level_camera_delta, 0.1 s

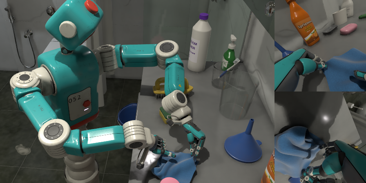R 100 626 558, 89 44 -9, -23 63 74, 34, tips 10 1 82, 10 61 82, 4 29 49, -7 27 43, -15 26 39. L 172 613 550, -9 85 -51, -91 13 39, 0, tips 10 -28 83, 10 -37 84, 4 -30 42, -7 -28 37, -14 -28 34. Camera 654, 0 58 82, 100 -1 0

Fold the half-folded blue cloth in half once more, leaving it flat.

R500501500500500500503t500500500i502507500m500500500l500500499 L502504501495496495501t503479491i504520491m500500501r500501500l500501500
